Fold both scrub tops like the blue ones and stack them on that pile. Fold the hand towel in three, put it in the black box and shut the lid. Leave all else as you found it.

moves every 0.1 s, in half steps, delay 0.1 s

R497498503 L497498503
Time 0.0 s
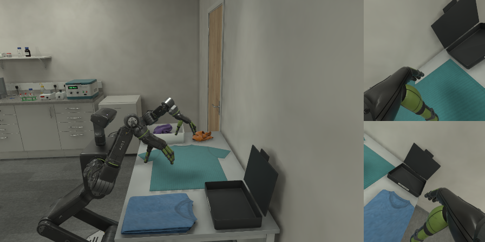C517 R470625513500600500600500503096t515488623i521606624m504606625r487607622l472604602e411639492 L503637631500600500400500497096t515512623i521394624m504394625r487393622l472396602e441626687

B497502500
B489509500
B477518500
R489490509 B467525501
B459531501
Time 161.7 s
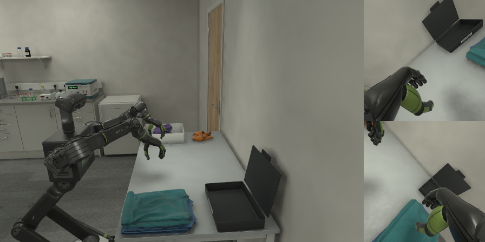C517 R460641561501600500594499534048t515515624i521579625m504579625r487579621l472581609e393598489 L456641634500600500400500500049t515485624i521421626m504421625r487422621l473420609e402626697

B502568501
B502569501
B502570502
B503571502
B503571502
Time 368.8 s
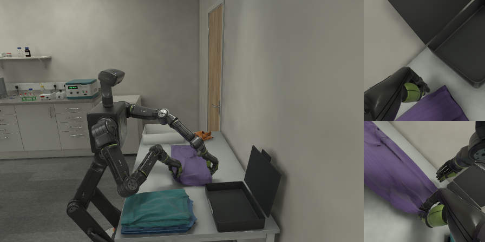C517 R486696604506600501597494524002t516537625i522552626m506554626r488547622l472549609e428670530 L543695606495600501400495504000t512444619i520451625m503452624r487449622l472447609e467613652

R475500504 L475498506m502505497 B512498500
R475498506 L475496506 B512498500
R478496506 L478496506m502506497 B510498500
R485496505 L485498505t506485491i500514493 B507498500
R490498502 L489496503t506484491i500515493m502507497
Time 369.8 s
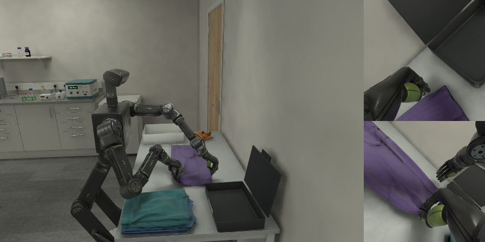C517 R486696604506600501597494524002t516537625i522552626m506554626r488547622l472549609e432671529 L543695606495600501400495504000t514443619i521452624m504452624r487449622l472447609e475605654

R499498501 L497498500t506484491i500515493m501507496
Lt506483490i500516493m501508496
hold
Lt505488493i498512494m502505497
Lt504494497i499509496m502503498
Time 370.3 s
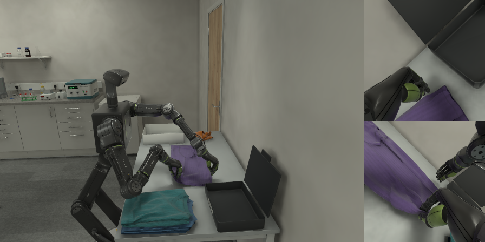C517 R486696604506600502597494524002t516537625i522552626m506554626r488547622l472549609e432671529 L543695606495600501400495504000t513443619i521452625m503452624r487449622l472447609e475605654

Lt503495498i498507497
L491502497500496500500t501506502i496499500m500494501r500493501l499493501
L487508493499494499500t500526505i499484502m499480502r500482501l498482501e497512497
L481518491499492499500t501536506i499470502m499470502r500473500l500475500e500524497
L480526492499490499500t501543506i499470501m499472502r500479499l501479499e499532501
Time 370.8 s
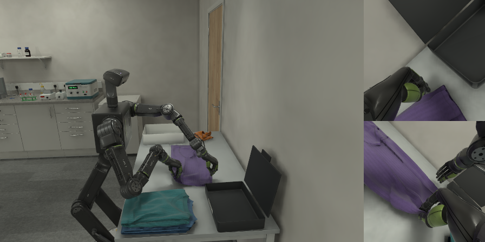C517 R486696604506600502597494524002t516537625i522552626m506554626r488547622l472549609e432671529 L542696605496600501400496502000t514443618i522451624m504449624r487442623l471440610e475606654

L484532493i500472503r501489499l501487499e499540499
L489534497i499489499m501493499r500494499l501494499e499544499
L494526500t500506500e497536500
L497520500m501498500e496532502
L499508501e497516500
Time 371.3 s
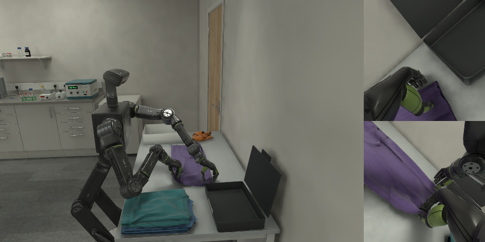C517 R486696604506600502597494524002t516537625i522552626m506554626r488547622l472549609e432671529 L539704603496600500400496498050t515486624i521421625m504421625r487420622l472418609e474615654

hold
hold
hold
hold
L497500503
L497504503
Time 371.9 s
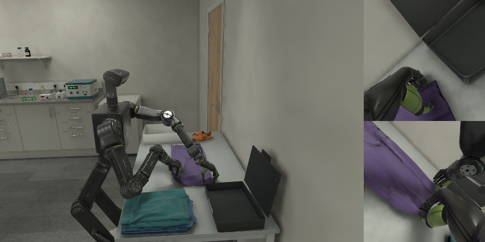C517 R486696604506600502597494524002t516537625i522552626m506554626r488547622l472549609e432671529 L539706603496600500400496498052t515487625i521420625m504420625r487419622l472418609e474617654

L497506503
L497504500
L497504500
L496506502
L497506503
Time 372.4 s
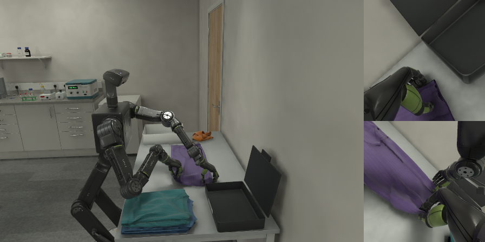C517 R486696604506600502597494524002t516537625i522552626m506554626r488547622l472549609e432671529 L539708603496600500400496498052t515487625i521420625m504420625r487419622l472418609e474618653

L497506503
hold
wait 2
Lt500494500i500505500m500505500r500505500l500505500
hold
Lr500505500l500505500
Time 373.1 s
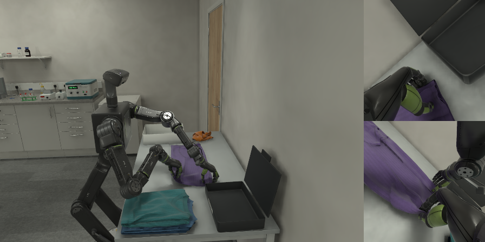C517 R486696604506600502597494524002t516537625i522552626m506554626r488547622l472549609e432671529 L539708603496600500400496498052t515487624i521421625m504420625r487420622l472419609e474619653

Li500505500m500505500r500505500l500505500
L497506503500498500500t501495500i500505500m500505500r500505500l500505500
L497506503t501500500m500505500r500505500l500505500
L496506502500500500500i500505500m500505500r500505500l500505500
Li500505500m500505500r500505500l500505500
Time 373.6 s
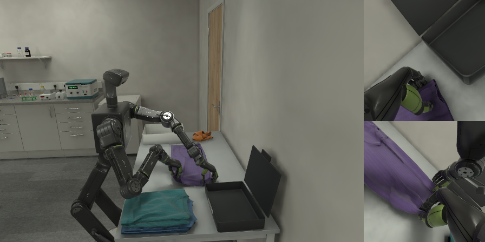C517 R486696604506600502597494524002t516537625i522552626m506554626r488547622l472549609e432671529 L539708603496600500400496497042t514485625i521428625m504429625r487428622l472427609e474619653

Li500505500m500505500r500505500l500505500
L494504503i500505500m500505500r500505500l500505500
Li500505500m500505500r500505500l501505500
L494506503i500505500m500505500r500505500l501505500
Li500505500m500505500r500505500l500505500
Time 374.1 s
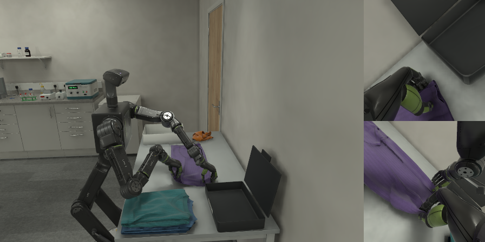C517 R486696604506600502597494524002t516537625i522552626m506554626r488547622l472549609e432671529 L539708603496600499400496497035t514485624i521434625m504436625r487436622l472435609e474619653

Li500505500m500505500r500505500l500505500
Li500505500m500505500r500505500l500505500
Li500506500m500506500r500505500l500505500
Li500506500m500506500r500505500l500505500
Li500506500m500506500r500506500l500505500
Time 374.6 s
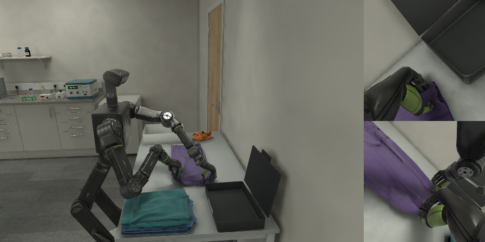C517 R486696604506600502597494524002t516537625i522552626m506554626r488547622l472549609e432671529 L539708603496600499400496497029t515486624i521441626m504443626r487443622l472442609e474619653

Li500507499m500506499r500506500l500505500
Li500507499m500506499r500506500l500505500
L496504502i500506499m500506499r500505500l500504500
Li500505499
Lt501484498i499504498m500503498
